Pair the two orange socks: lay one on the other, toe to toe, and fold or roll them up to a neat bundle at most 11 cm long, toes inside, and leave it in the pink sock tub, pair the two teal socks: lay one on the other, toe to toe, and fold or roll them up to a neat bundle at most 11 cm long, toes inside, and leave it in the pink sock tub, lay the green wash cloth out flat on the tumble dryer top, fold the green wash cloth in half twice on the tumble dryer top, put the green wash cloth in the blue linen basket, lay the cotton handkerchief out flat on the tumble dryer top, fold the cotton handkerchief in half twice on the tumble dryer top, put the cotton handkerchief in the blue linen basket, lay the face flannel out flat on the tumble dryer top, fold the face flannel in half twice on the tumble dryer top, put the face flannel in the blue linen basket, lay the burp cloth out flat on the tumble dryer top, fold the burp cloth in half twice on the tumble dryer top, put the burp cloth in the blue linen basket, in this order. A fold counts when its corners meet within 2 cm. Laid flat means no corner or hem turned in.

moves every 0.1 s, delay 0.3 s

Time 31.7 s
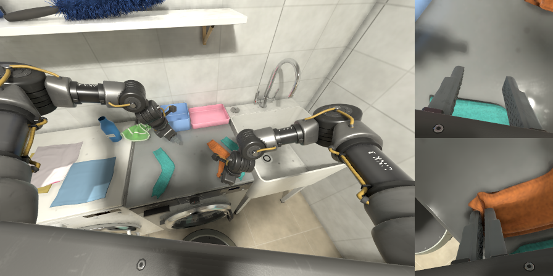C549 R519660323478596518526488596005e591569320 L461634362527594521562500422048e391544324 E505550

R500500500500500500490
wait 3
R500498500499500500500
R500494501497499501500
R501489503495499501500
R501485504492498502500
R502485505490497502500
R502486507488497503500e506486500
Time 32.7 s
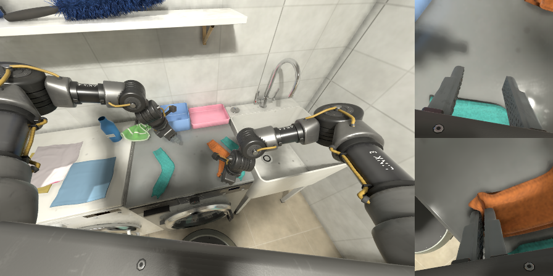C549 R519659324477596516526490596004e591568320 L461634362527594521562500422048e391544324 E505550

R502489508487497503500
R502490509486496504500
R503492510486496504500
R503492510487496503500
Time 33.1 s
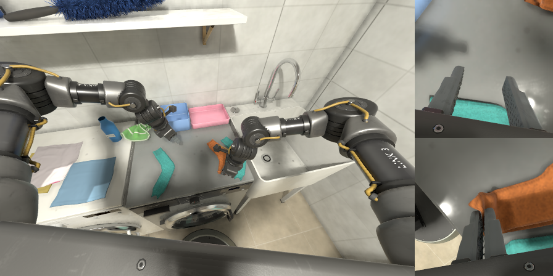C549 R520653326474597502523504597004e594563320 L461634362527594521562500422048e391544324 E505550

R501494508490497502500
R500496505494499502500
R500498502497500501500
hold
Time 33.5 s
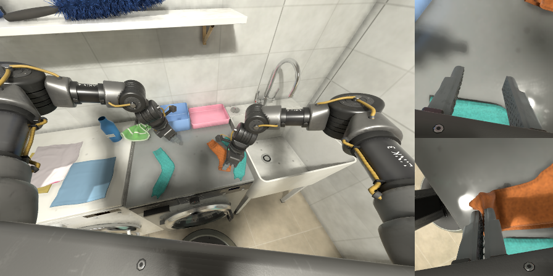C549 R521649330470594482517524596004e594561321 L461634362527594521562500422048e391544324 E505550

hold
hold
hold
hold
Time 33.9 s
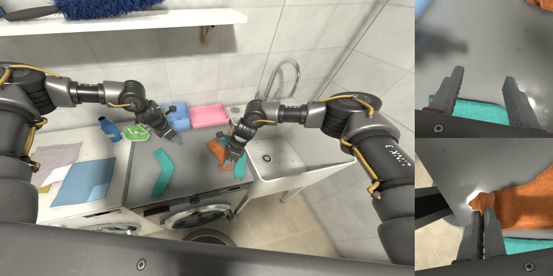C549 R521648331468592476515530594004e593561321 L461634362527594521562500422048e391544324 E505550

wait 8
R501500500
R501501502498499500500
R502501505495498501500
R502502510491497502500
R503503514487497502500
R504505515485496502500
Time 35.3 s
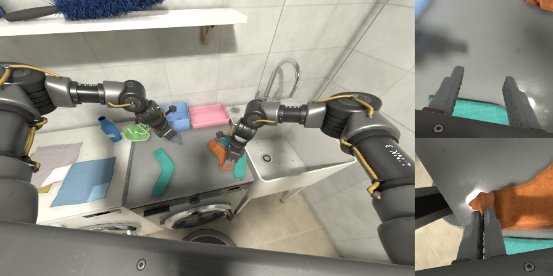C549 R521648332469592475515531594004e593561321 L461634362527594521562500422048e391544324 E505550

R503506514485496502500
R503509512486497502500
R502511511489498501500
R501510509492498501500
